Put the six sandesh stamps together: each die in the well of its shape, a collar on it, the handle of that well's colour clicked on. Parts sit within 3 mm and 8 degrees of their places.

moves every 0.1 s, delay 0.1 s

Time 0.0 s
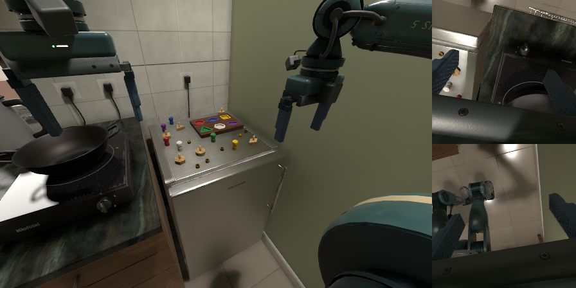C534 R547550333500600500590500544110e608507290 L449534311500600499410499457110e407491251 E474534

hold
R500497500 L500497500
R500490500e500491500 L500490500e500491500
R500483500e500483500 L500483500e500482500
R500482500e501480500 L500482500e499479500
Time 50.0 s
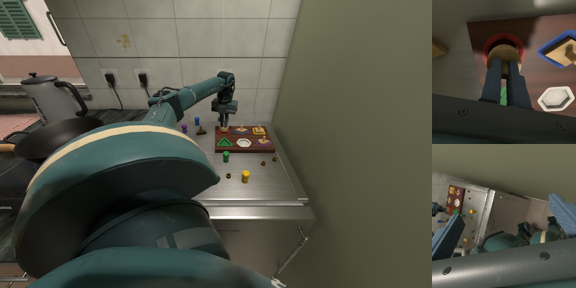C538 R564475199537574556543540419110e537494121 L508605417500600500595500469009e462552357 E560538

L500500500
hold
L500501502
L500503503
L500506501
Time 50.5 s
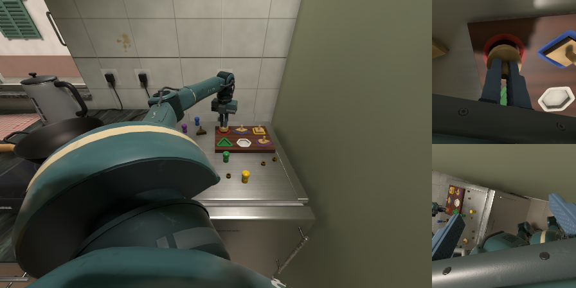C538 R564476199537574556543540419110e537494121 L508605417500600500595500469009e463552357 E560538

L500509500
L500511500
L500509500
hold
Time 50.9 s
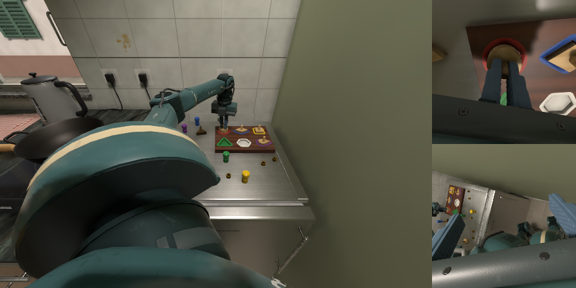C538 R564476199537574556543540419110e537494121 L508608417500600500595500469009e463553357 E560538

hold
hold
L500500500500500500523
hold
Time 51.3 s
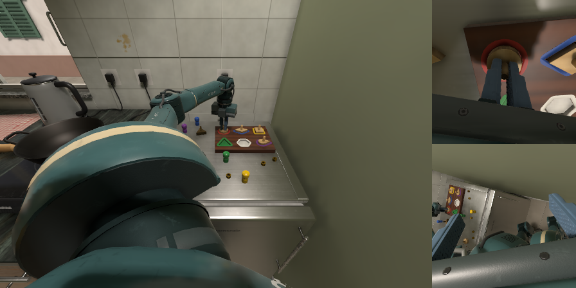C538 R564476199537574556543540419110e537494121 L508610417500600500595500469010e463553357 E560538

hold
L500500500
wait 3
L500499500
L497496496
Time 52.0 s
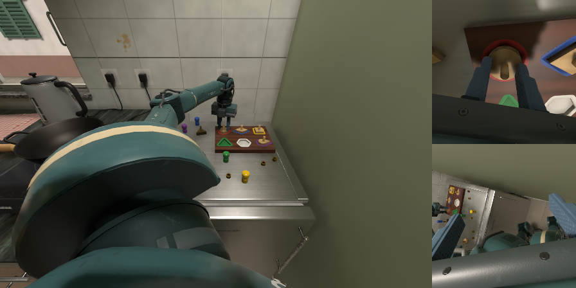C538 R564476199537574556543540419110e537494121 L508610417500600500595500469032e463553357 E560538

L492491489
L485489479
L477489468499500500500
L471491461498500501500
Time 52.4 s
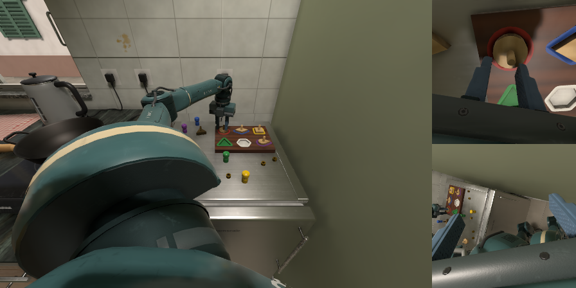C538 R564476199537574556543540419110e537494121 L505607413500600500595500469032e456551356 E560538

L469492458
L470494457498500500500
L470495457497500500500
L470496457
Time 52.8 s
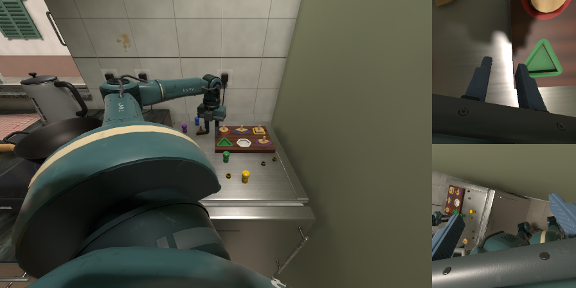C538 R564476199537574556543540419110e537494121 L492603396499600499595500469032e436540348 E560538

L469496457498500501500
L469496457498500501500
L470497457497500500500
L470498457e475478466
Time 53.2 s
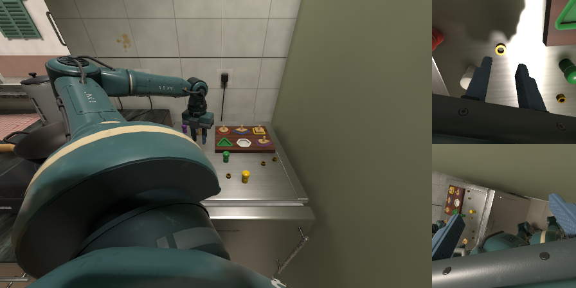C538 R564476199537574556543540419110e537494121 L481602380498600497595501469032e422526336 E560538

L469499457498500500500e477481464
L471500459498500501500e480482464
L473501462498500501500e484484465
L478502469
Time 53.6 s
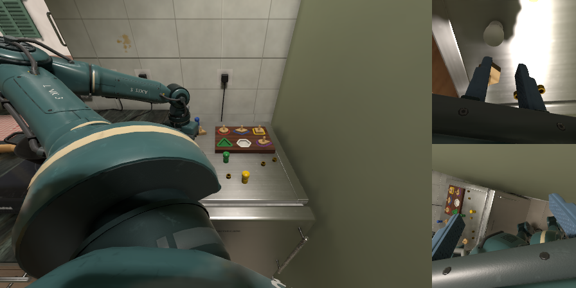C538 R564476199537574556543540419110e537494121 L467601360498600494595500469032e413517321 E560538

L484503479499500500500
L491503488
L496502495
hold
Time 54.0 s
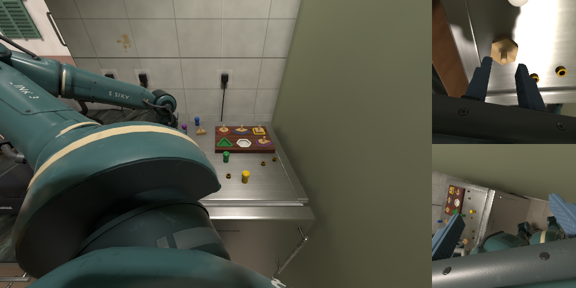C538 R564476199537574556543540419110e537494121 L460602350498600492595500469032e409513312 E560538

hold
L500508500
L500516499
L500521498
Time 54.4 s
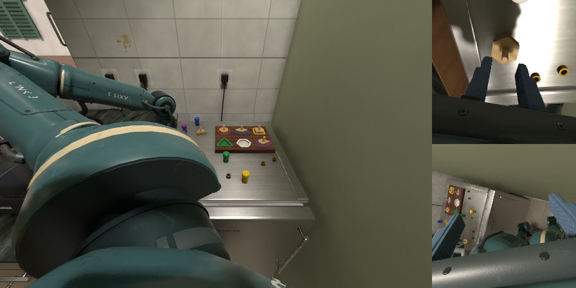C538 R564476199537574556543540419110e537494121 L459603350497600492595500469032e409513312 E560538

L500522498
L500518499
L500512499
L500506500
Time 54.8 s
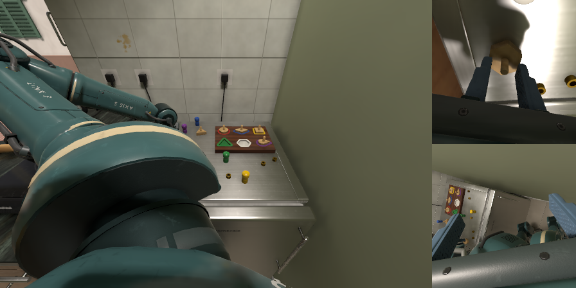C538 R564476199537574556543540419110e537494121 L459612349498600492595500469032e411515316 E560538

hold
L500500500
hold
L500500500499500500468
hold
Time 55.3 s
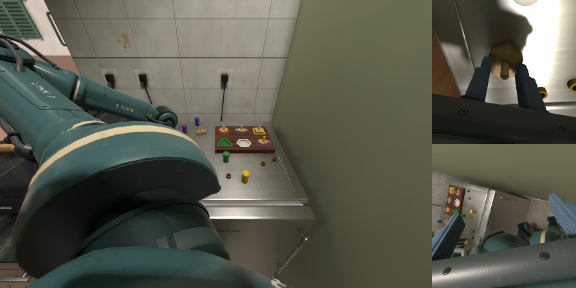C538 R564476199537574556543540419110e537494121 L459613349497600492595500469032e411515317 E560538

L500500500500500500500
hold
hold
hold
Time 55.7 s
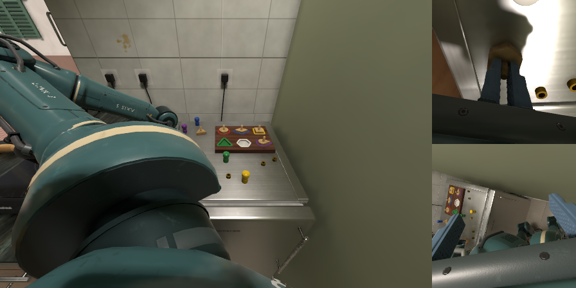C538 R564476199537574556543540419110e537494121 L459613349497600492595500469009e411515317 E560538

L501498500
L504489502500501500500
L509479506e498501498
L522473514500503500500e502506509
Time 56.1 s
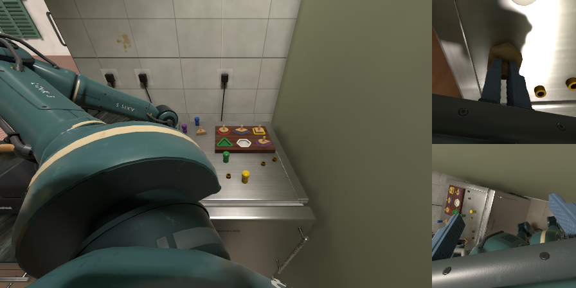C538 R564476199537574556543540419110e537494121 L460612349497600492595500468009e411515317 E560538

L534474521500504500500e511511524
L542479526500505500500e517517534
L545485528500505500500
L546489529500505500500
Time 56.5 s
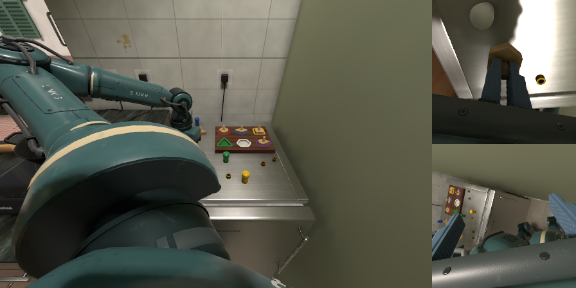C538 R564476199537574556543540419110e537494121 L472601357497600492593500463009e414519325 E560538

L546493529500505500500
L547496529500505500500
L547498529500505500500
L547500530501505499500
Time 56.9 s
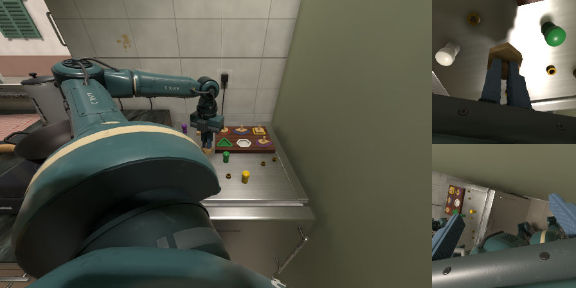C538 R564476199537574556543540419110e537494121 L492598369496600492590500456009e427531342 E560538

L546502530501505499500
L546503529501505500500
L546505529501505500500e552530517
L544509528501505500500
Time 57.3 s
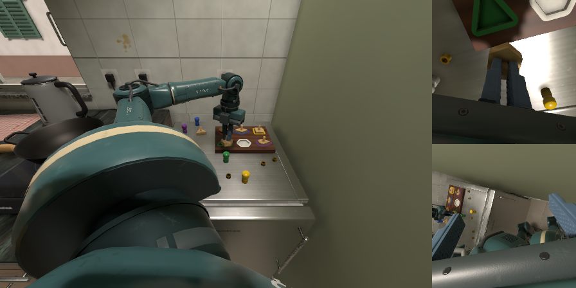C538 R564476199537574556543540419110e537494121 L512598382496600492587500450009e446547353 E560538

L539511525501505500500
L528513518
L516512512501502500500
L507507506
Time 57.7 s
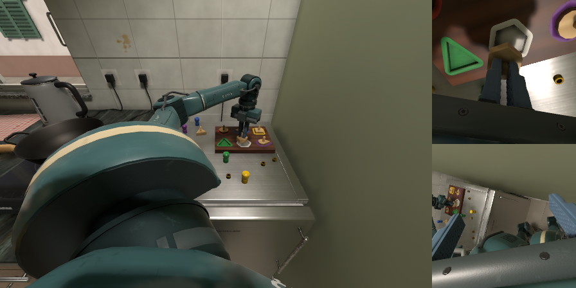C538 R564476199537574556543540419110e537494121 L528603391495600492583500445009e466556357 E560538

hold
L500500501
hold
hold
L500501500
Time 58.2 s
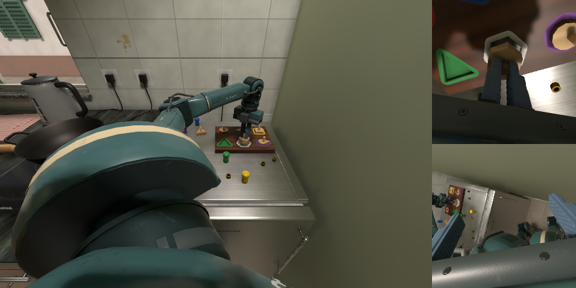C538 R564476199537574556543540419110e537494121 L530605393495600493583500444009e469556357 E560538

L501502501500499500500
L501506501
L500509501
L500511500
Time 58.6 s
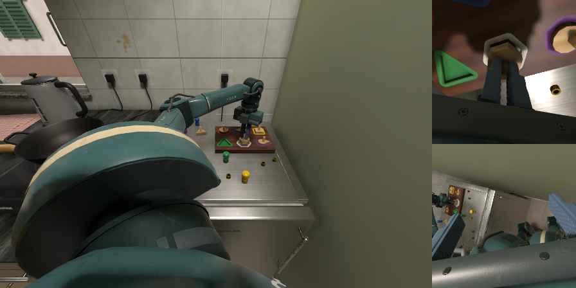C538 R564476199537574556543540419110e537494121 L530606393495600493583500445009e469557357 E560538

L500511500
hold
L500502500
L500501500
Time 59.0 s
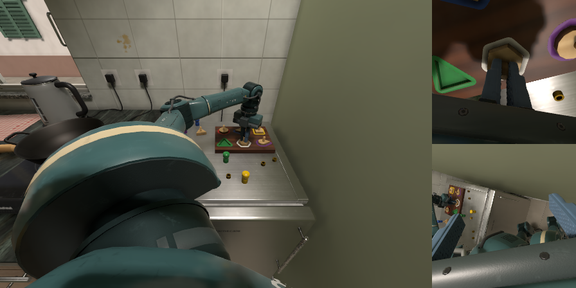C538 R564476199537574556543540419110e537494121 L530610393495600493583500445009e469558357 E560538

hold
L500501500500500500523
hold
hold
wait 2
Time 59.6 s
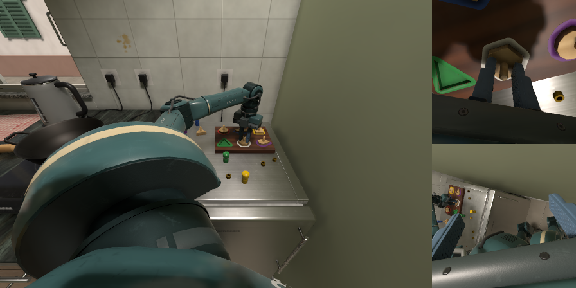C538 R564476199537574556543540419110e537494121 L530610393495600493583500445027e469558356 E560538

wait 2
L500499500
L500496500
L498486501501499499500
L495476503503498498500
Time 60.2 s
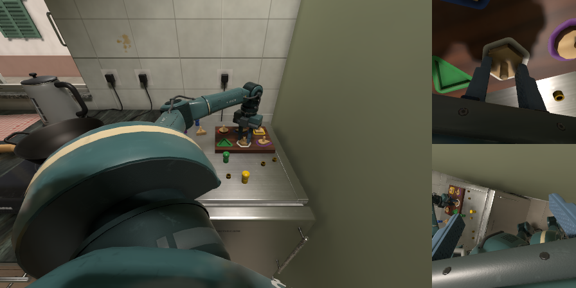C538 R564476199537574556543540419110e537494121 L530609393495600493583500445032e469558357 E560538

L483468508505495497500
L471466514507493496500
L459473520509492495500
L453485522510491495500
